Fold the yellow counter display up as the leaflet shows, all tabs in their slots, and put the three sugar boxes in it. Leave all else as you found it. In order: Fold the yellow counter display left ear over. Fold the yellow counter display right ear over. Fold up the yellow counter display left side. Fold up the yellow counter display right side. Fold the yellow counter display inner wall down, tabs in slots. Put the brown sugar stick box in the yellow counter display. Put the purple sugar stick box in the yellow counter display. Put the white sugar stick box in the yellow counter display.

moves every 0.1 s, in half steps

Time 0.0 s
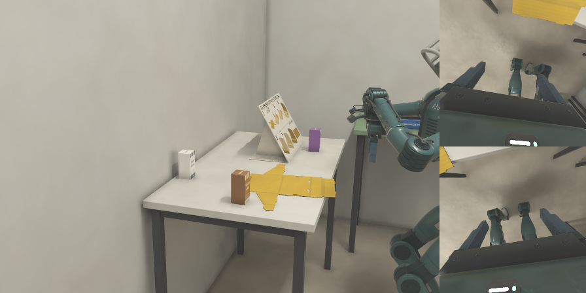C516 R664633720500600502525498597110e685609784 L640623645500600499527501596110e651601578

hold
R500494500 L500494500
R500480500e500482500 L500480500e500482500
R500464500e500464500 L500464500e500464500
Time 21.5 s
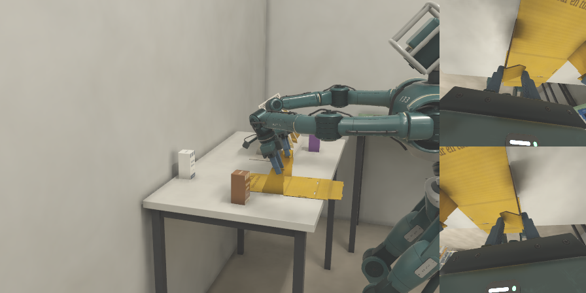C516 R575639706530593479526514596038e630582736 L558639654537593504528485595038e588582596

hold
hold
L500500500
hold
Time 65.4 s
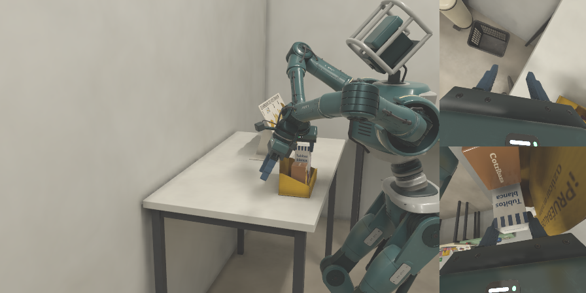C516 R583626678517576562404500527055e578537701 L535620587458591501504501600061e588549520

R500558500e468560507
R498544500e476552509
R498536498e484538505
R500532500500500500514
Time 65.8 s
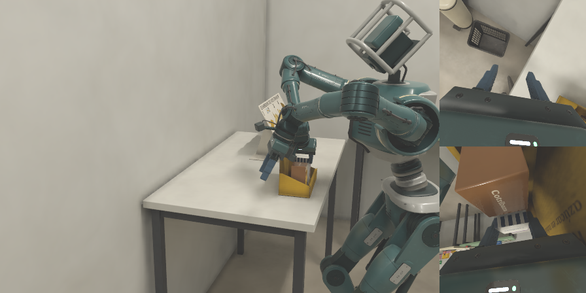C516 R582637678517577562404500527055e572548702 L535620587458591501504501600061e587549520

R502518500500500500506
hold
R500500500
hold
hold
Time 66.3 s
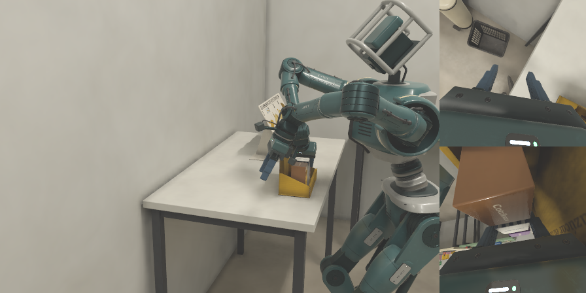C516 R583640678517577562404500527061e571550701 L535620586458591501504501600061e588549520

R493478484
R487454466
R491434460
R505422468
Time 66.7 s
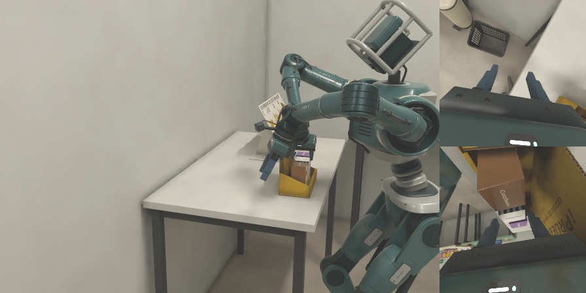C516 R581629672517577562404499527061e573546699 L535620586458591501504501600061e588549520

R542430489
R576446510e528454515
R587460519e526460515
R575470516e522470513
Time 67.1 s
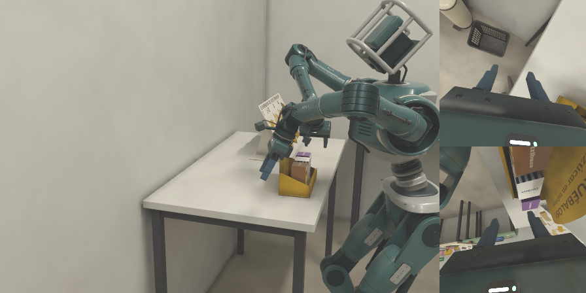C516 R596618673516577562404499526061e578536701 L535620587458591501504501600061e587549520

R544484509
R516494503
hold
hold
